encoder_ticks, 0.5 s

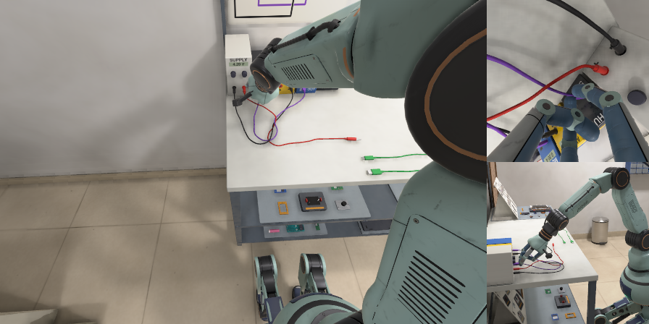R joints -16 11 100 -37 22 45, 609 116 36, 64 -1 -77, 77 -1 64, 20, tips 0 27 100, 11 9 147, -8 9 147. Torso joints 79. Base. Camera 73 205 451, 55 -4 -84, -7 -100 0
1872,2168,3191,1625,2293,2565,20,0,27,100,11,9,147,-8,9,147,79,0,0,2048

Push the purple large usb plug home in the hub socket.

1873,2171,3185,1624,2290,2564,19,0,28,100,12,2,146,-12,7,147,79,0,0,2048
